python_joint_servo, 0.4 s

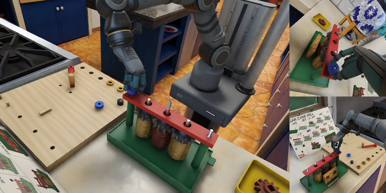R joints 27 30 18 69 29 81 -91, 528 -18 165, 0 0 -100, 26 97 0, 6, tips 0 27 105, 25 53 105, 5 37 62. Torso joints 532. Base. Camera 846 267 471, -63 -48 -61, -67 74 11
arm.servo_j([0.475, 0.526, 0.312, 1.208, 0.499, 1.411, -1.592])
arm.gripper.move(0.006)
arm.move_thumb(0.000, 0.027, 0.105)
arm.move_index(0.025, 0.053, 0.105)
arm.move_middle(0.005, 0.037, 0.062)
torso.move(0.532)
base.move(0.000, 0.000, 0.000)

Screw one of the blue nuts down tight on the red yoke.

arm.gripper.move(0.000)
arm.move_thumb(0.013, 0.033, 0.103)
arm.move_index(0.015, 0.045, 0.102)
